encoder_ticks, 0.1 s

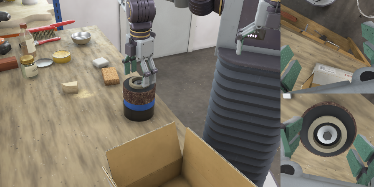R joints 48 101 -45 136 -83 87 -112, 360 -389 154, 0 0 -100, 50 87 0, 90. L joints 113 25 -84 116 -64 94 -86, 352 -27 300, 0 0 -100, 0 100 0, 112. Torso joints 382. Camera 1133 -98 645, -77 -29 -56, -36 93 1
2596,3199,1536,3598,1109,3041,772,90,3333,2329,1094,3373,1316,3121,1070,112,382

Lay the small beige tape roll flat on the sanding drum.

2627,3219,1572,3580,1164,3085,744,90,3334,2329,1094,3374,1316,3121,1070,112,382
